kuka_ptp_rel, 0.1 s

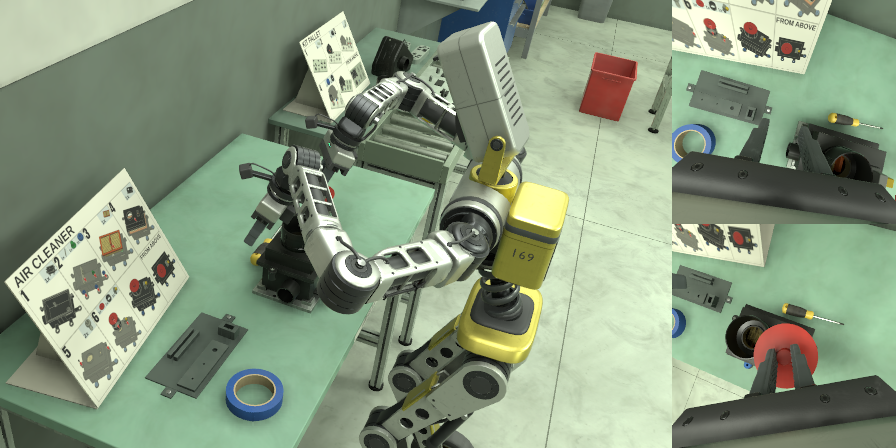R joints 105 13 -80 101 -93 86 56, 419 56 236, 33 22 -92, 55 -83 0, 20. L joints 110 64 -90 115 -95 89 55, 460 278 223, 41 3 -91, 8 -100 0, 41. Torso joints 393. Base. Camera -61 1363 1075, 25 -79 -56, -92 -38 11

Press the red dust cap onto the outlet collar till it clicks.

R: PTP_REL {A1 -0.32, A2 -3.34, A3 -0.13, A4 -3.27, A5 -0.23, A6 -0.82, A7 -1.54}
R: GRIP(9.7)
L: PTP_REL {A1 0.02, A2 -0.08, A3 0.00, A4 -0.01, A5 0.00, A6 0.04, A7 0.06}
